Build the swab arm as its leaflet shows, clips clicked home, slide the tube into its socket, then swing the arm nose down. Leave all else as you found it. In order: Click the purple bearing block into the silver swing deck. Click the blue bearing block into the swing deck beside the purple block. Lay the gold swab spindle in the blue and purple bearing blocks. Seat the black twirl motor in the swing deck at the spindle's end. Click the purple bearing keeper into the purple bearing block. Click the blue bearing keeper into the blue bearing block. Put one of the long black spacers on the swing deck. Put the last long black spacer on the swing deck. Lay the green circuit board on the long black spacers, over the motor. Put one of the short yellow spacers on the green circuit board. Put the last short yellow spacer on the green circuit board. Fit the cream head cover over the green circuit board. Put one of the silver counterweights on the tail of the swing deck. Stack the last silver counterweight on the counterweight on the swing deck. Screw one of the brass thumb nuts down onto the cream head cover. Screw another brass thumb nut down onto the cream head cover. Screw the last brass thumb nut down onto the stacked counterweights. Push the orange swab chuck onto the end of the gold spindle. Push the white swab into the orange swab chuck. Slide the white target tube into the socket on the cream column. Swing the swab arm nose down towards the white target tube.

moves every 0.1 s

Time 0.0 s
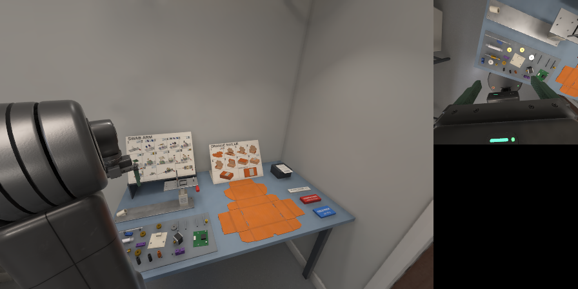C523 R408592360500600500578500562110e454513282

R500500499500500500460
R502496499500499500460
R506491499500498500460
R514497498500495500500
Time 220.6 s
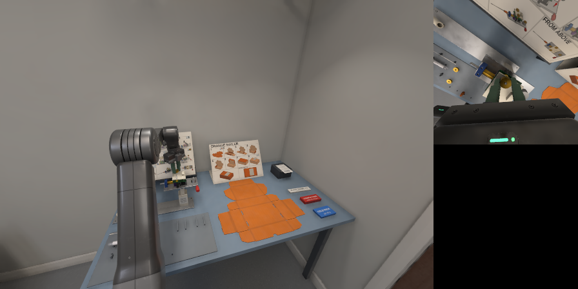C523 R440617429500600500566500575023e445537339

R500499500500557500500
R500499500500557500500
R500499500500556500500
R500499500501556500500
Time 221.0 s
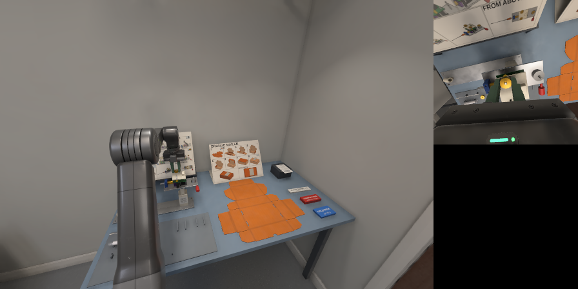C523 R439617429500600499600500501023e445537340

R501499500501557500500
R501499500501557500500
R501499500501557500500
R501499500500557500500
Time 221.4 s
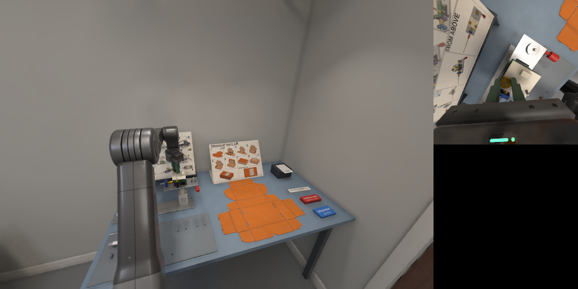C523 R439617429500600500568500427023e445537339

R501499500500556500500
R501499500500556500500
R502499500500557499500
R502499499500557499500
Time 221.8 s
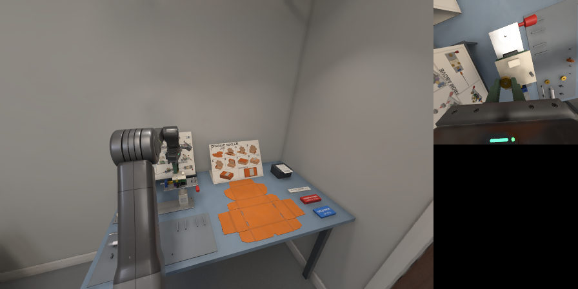C523 R439617429499600500491500400023e445537340

R502499499500557499500
R502499499500557499500
R502499499500555499500
R501499499500538499500
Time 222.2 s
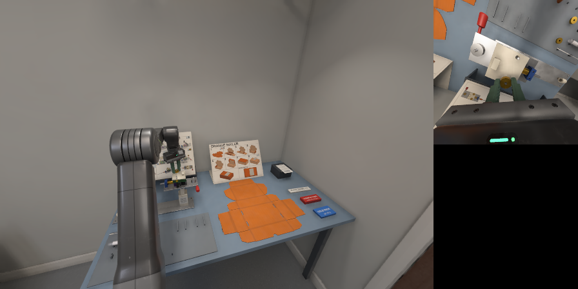C523 R439617430499600500421500439023e445537339

R501499498500516500500
hold
hold
R500499498
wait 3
R500499498500500500500
hold
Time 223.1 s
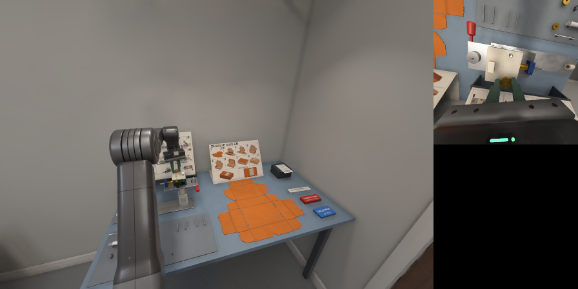C523 R439617429499600500413500451023e445537339

hold
hold
R500499498500500500510
R500499498500500500508
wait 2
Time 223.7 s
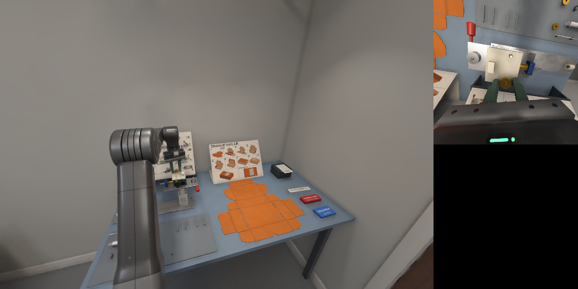C523 R439617429499600500413499451031e445537339

R500499499500497500500
R500499499500478500500
R501499499500457500500
R501499499500446500500
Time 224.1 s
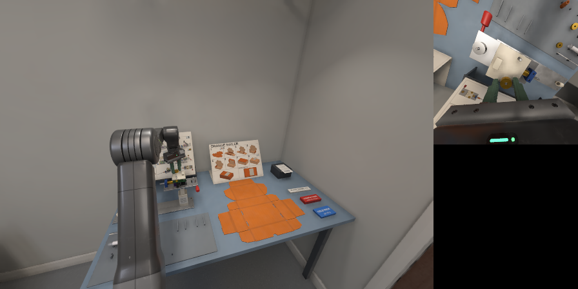C523 R440617429499600500440499420031e445537339

R500499499501444500500
R500499498501443500500
R500499498500443500500
R500499499500443500500
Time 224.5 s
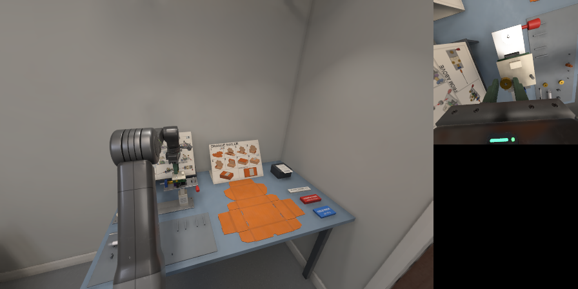C523 R440617430500600500519500402031e445537339

R499499499500444500500
R500499498500444500500
R500499498500443500500
R500499499500443500500
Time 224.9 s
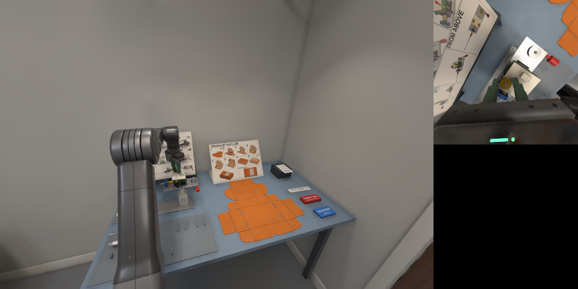C523 R440617429500600500586500448031e445537339

R500499499501444500500
R500499498501444500500
R500498498500443500500
R499499499500443500500
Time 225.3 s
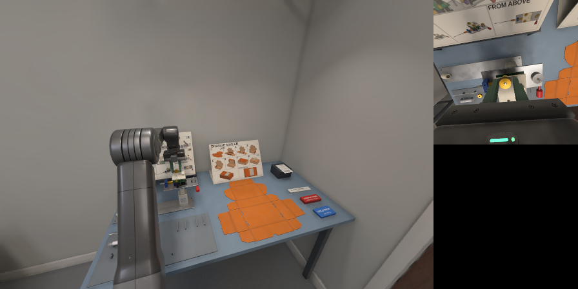C523 R440617429500600500596500529031e445537339

R499500499500444500500
R500499498500444500500
R500498498500443500500
R500499499501443500500
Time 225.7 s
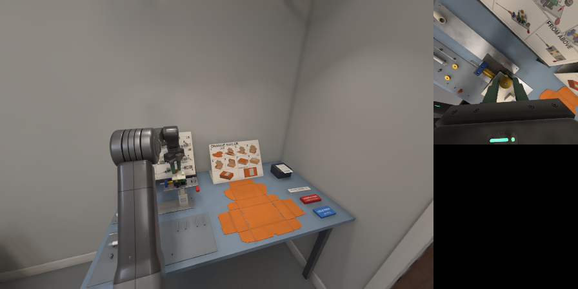C523 R439617429500600500543501590031e445537339

R500499499501444500500
R500499498500444500500
R500499498500443500500
R500499499500443500500
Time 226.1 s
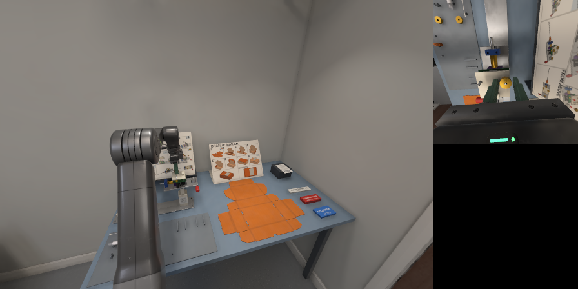C523 R440617429500600500462500593031e445537339

R500499499501444500500
R500499499501444500500
R500499498500446500500
R500499498500464500500
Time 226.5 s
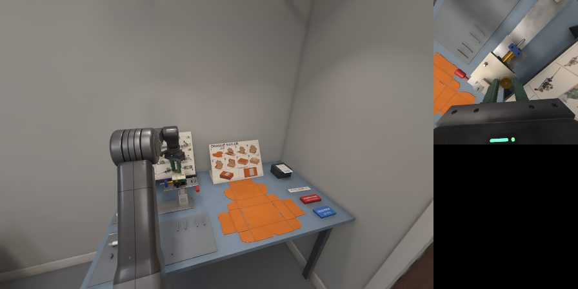C523 R440617429500600500408500539031e445537339

R500499499500486500500
hold
hold
R499499498500500500469
hold
